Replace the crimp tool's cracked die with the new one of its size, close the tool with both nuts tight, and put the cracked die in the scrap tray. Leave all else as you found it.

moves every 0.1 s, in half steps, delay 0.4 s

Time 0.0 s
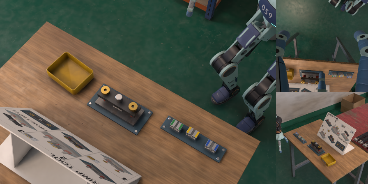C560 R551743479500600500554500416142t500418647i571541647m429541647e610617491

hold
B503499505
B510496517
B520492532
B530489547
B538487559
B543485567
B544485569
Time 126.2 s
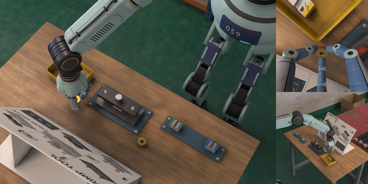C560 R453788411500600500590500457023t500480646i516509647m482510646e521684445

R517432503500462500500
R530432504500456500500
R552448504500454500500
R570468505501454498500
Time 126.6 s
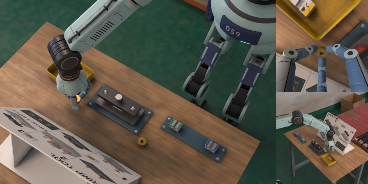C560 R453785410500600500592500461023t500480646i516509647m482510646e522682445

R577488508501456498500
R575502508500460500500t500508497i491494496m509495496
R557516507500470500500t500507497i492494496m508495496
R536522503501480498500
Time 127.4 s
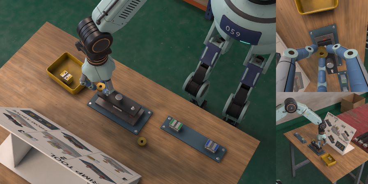C560 R475772413499600499598501520023t500480646i516509647m482510646e535655446

R499502502
R499506502
R499508502
R499508502
R500508500
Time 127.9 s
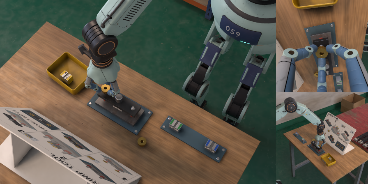C560 R477774413500600500597500525023t500480646i516509647m482510646e535655445

R500506500500510500500
R500504500500550500500
R499502502498592499500
R499502502499612497500
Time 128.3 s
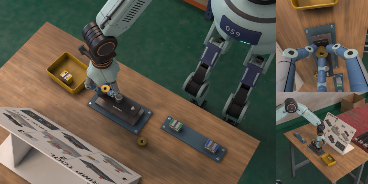C560 R477775413500600500597500525023t500480646i516509647m482510646e534656445

R499502502501616498500t500508497i489495495m509493496
R499502502500618500500t500509496i488494494m511492494
R499502502500618500500i488493494m511491494
R499502502500618500500
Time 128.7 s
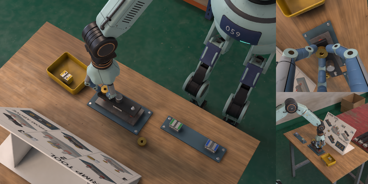C560 R477776413500600499599500490023t500480646i516509647m483510646e534656445

R497502501501618498500
R497502501501616498500
R497502501500618500500
R499502502500618500500
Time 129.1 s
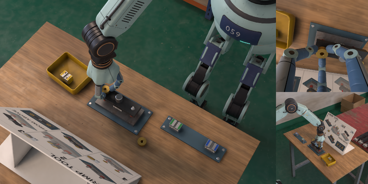C560 R477776413500600499556500417022t500481646i516510647m482511646e534656445

R499502502500616500500
R499502502500618500500
R499502502500620500500
R498500503501618498500
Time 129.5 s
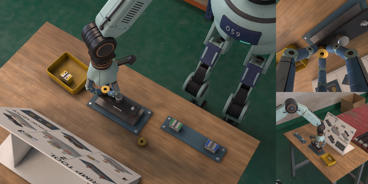C560 R477776413500600500472500404022t500481646i517509647m483511646e534657445

R498500503501616498500i486494493m509491495
R498502503500618500500
R501500503500618500500
R501500503500618500500
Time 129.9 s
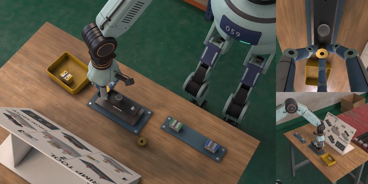C560 R477776413500600500408500461022t500481646i517509647m483510646e534656445

R501502503500618500500
R501500503501620498500
R501500503501618498500i487496494
R501500503502616501500
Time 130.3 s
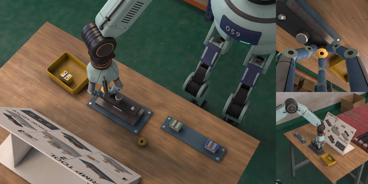C560 R476776413500600499411501545022t500480646i517509646m483510646e534657445

R502500501502616501500
R502500501500618500500
R500500500500610500500
R500500500500568500500
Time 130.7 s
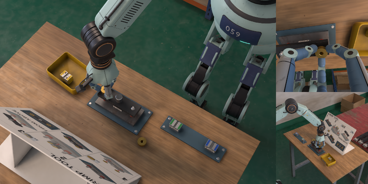C560 R476776413501600499478501598022t500480646i516508646m483509646e534657445

R500500500500524500500t500510496i489494495m511493495
Rt500509497i491495496m509494496
Rt500507497i493496497m508496497
Rt500505498i495497498m506497498
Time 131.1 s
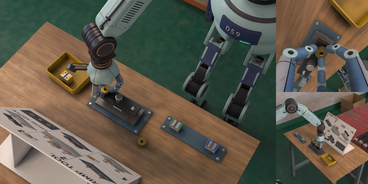C560 R477776413500600500559500581022t500480646i515509646m482509646e534656445

Rt500502499i498499499m502499499
Rt500499500i501500500m499500500
Rt500497500i502501500m497501500
Rt500495500i504502500m496502500
Rt500494500i507504500m495503500
Rt500496500i506503500m497503500
Rm499502500
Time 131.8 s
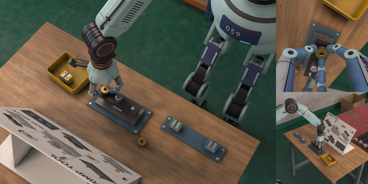C560 R477776413500600499567500574025t500479646i516510647m481510646e534656445

R500498500500494500500
R500492500500454500500
R500486500500410500500
R500490500500390500500
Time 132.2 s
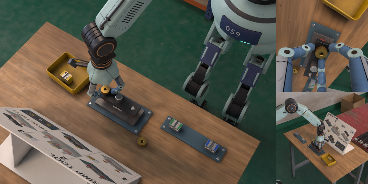C560 R477776413500600500567500574037t500473646i522513647m476513646e534656445

R500496500500388500500
R500500500500388500500
R500500500500386500500
R500500500500386500500
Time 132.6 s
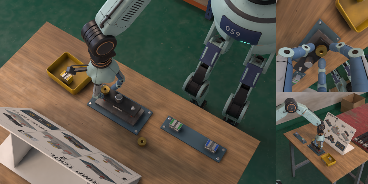C560 R477774413500600500529500596038t500473646i523514647m477513646e534656445

R500500500500388500500
R500500500500388500500
R500500500500386500500
R500502500500386500500
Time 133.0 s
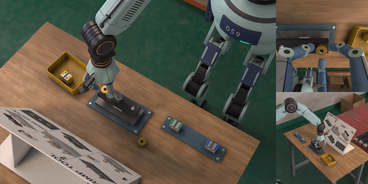C560 R477774413500600500447500585038t500473646i523514647m477513646e535655445

R500502500500386500500
R500500500500388500500
R500500500500386500500
R500500500500386500500
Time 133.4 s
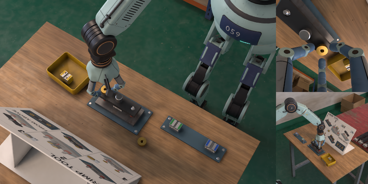C560 R477774413500600500401500516038t500473646i523514647m477513646e535655445

R500500500500388500500
R498500499500386500500
R498500499500388500500
R501500498500388500500
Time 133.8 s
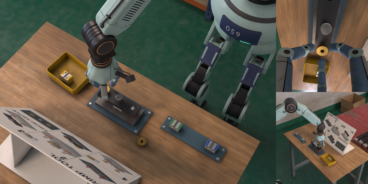C560 R477774413500600500423500436038t500473646i523514647m477513646e535655445

R501500498500386500500
R500500500500386500500
R500500500500388500500
R500502500500388500500
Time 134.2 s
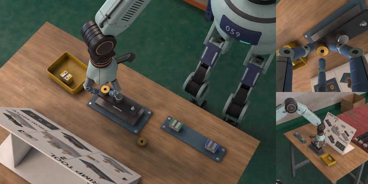C560 R476774413500600500496500400038t500473646i523514647m477513646e534655446

R500502500500386500500
R500510500499386502500
R500516500499394502500t500504500i496498500m504498500
R500512500500434500500
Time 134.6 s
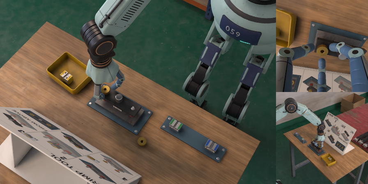C560 R477774413500600500573499432038t500473646i523514647m477513646e534656445

R500504500500476500500t500504500i496497500m504498500
Rt500504500i496497500m504498500
Rt500504500i496497500m504498500
Rt500504500i496498500m504498500
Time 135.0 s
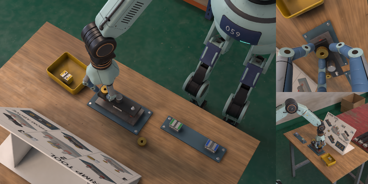C560 R477777413500600500600500504034t500475646i522513647m478513647e534657445

Rt500504500i499500500m500500499
Rt500503499i495498498m505497498
Rt500506497i490495495m509494495
Rt500509495i487492492m514492493
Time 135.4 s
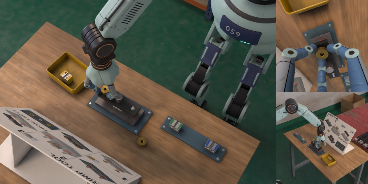C560 R477777413500600499600500508025t500480647i518510647m482511647e534657445

R500498500500508500500i487492494
R500498500500548500500i488493494
R500498500500590500500m512493494
R500498500500608500500
R500498500500612500500
R500498500500614500500
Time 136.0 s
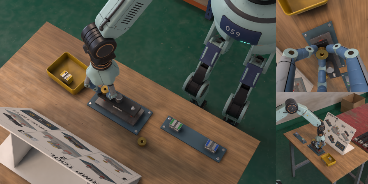C560 R477777413500600500600500501023t500481646i517509646m483511646e534657445

R498496499500614500500
R498496499501614498500
R498498499500614500500i487495494m510491495
R498498499500614500500
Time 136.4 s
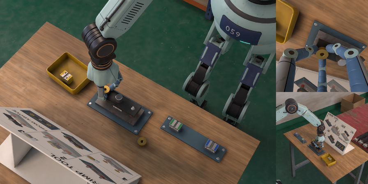C560 R477777413500600500570500429022t500481646i517509646m483511646e534657445

R498498499500614500500
R498498499500612500500i486497493
R498496499500612500500
R498496499500612500500
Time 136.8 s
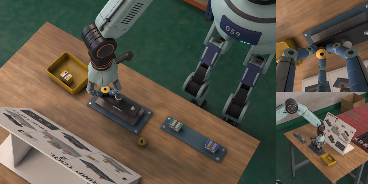C560 R477777413500600500492500400022t500481646i518508646m484511646e534657445

R497496501500612500500
R497496501500614500500
R499496502500614500500
R499496502500612500500i488496495
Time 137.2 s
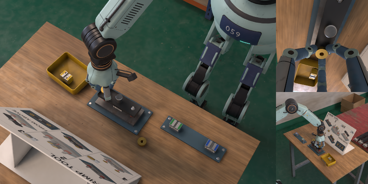C560 R477777413500600500420500440022t500480646i517508646m483509646e534657445

R499496502500614500500
R499496502500614500500
R500496500500614500500
R500496500500614500500
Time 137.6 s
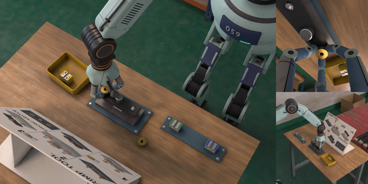C560 R476777413500600500402500521023t500480646i516509646m483509646e534657445

R500496500500614500500
R500496500500612500500
R500496500500612500500
R500496500500614500500
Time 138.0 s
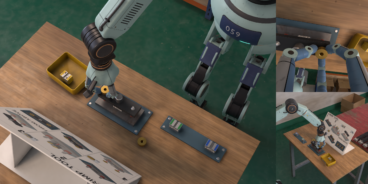C560 R476777413501600500451500587023t500480646i516509646m483509647e534657445

R500496500500606500500t500507497i491496496m509494495
R500496500500566500500t500502499i497499499m503498499
R500496500502524501500t500499500i501500500m499500500
Rt500496500i503501500m497501500
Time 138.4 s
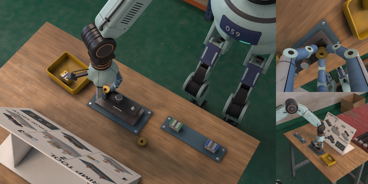C560 R476777413501600499533500594023t500480646i516509646m482510647e534657445

R500498500500500500500t500495500i504502499m496502499
R500500500t500494500i506504499m495503499
Ri505503500
Rm498501500
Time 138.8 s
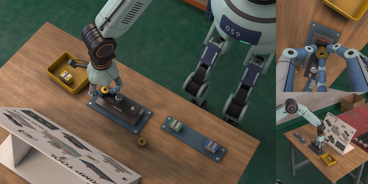C560 R476777413500600500568500574025t500479646i517510647m481511647e534657445

hold
hold
R500492500500454500500
R502486501500406500500
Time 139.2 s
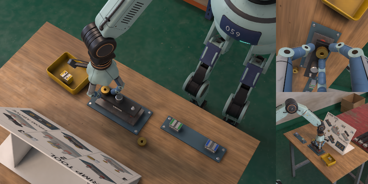C560 R476777413500600500568500574037t500473646i523513646m476513646e534657445

R502488501500388500500
R500496500500386500500
R498500499500386500500
R498502499500386500500
R500502500500388500500
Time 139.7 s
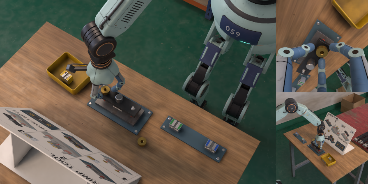C560 R476775413500600500539500592038t500473646i523513646m476513646e534656445

R500500500500388500500
R500500500500386500500
R500500500500386500500
R500500500500386500500
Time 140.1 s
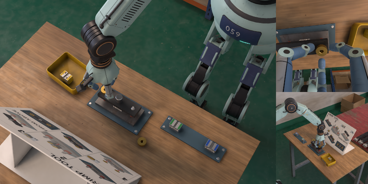C560 R476775413500600500456500590038t500473646i523513646m476513646e534656445

R500500500500388500500
R500500500500388500500
R500500500501386498500
R500500500501388498500
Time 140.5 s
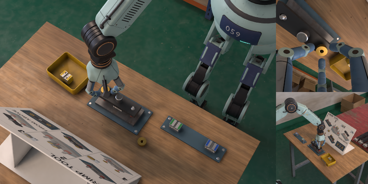C560 R476775413500600500403500526038t500473646i523513646m476513646e535656445

R501500498500388500500
R501500498500386500500
R500500500500386500500
R500500500500388500500
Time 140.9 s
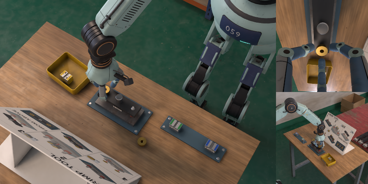C560 R476775413500600500417500445038t500473646i523513646m476513646e534656445

R500500500500386500500
R500500500500386500500
R502502501500386500500
R502502501500388500500
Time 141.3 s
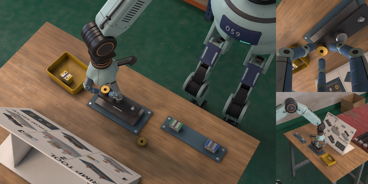C560 R477775413500600500486500401038t500473646i523513646m476513646e535656445

R500502500500386500500
R500508500500388500500
R500514500500394500500t500504500i496498500m504498500
R500512500500434500500
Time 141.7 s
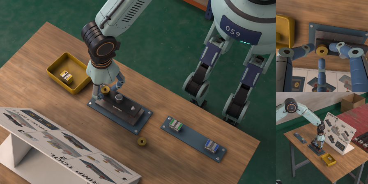C560 R477775413500600500565500424038t500473646i523513646m476513646e535656445

R500504500500476500500m504498500
Rt500504500i496498500m504498500
Ri496498500m504498500
Rt500504500i496498500m504498500
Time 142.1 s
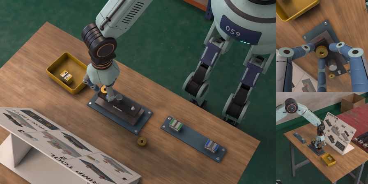C560 R477777413500600500600500497037t500474646i523513646m477513646e534657445

Rt500499500i496498500m504498500
Rt500502499i497498498m503498498
Rt500505498i493496496m508496496
Rt500510496i489493494m512493494
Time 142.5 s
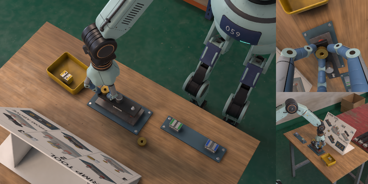C560 R477777413500600500600500508026t500478646i518511646m481510647e534657445

R500500500500508500500i488494494m512493494
R500500500500546500500
R498498499500588500500
R500498500500610500500
R500500500500614500500
R500500500500614500500
